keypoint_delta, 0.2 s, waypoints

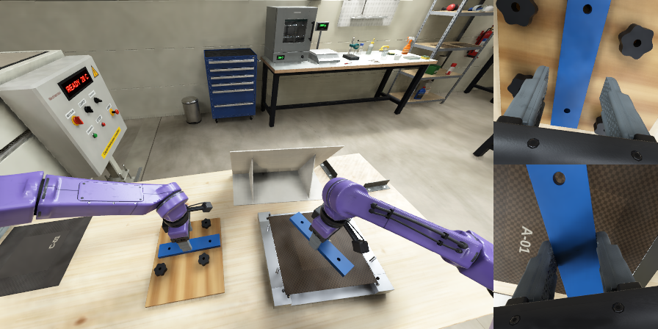R 222 548 266, -1 100 0, -83 -1 -55, 44. L -199 597 295, 1 100 0, 19 0 -98, 57. Base. Camera 670, 0 67 74, 100 0 0

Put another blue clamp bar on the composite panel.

R575499517500500483506501515 L500500500498500499500500500 B500500500
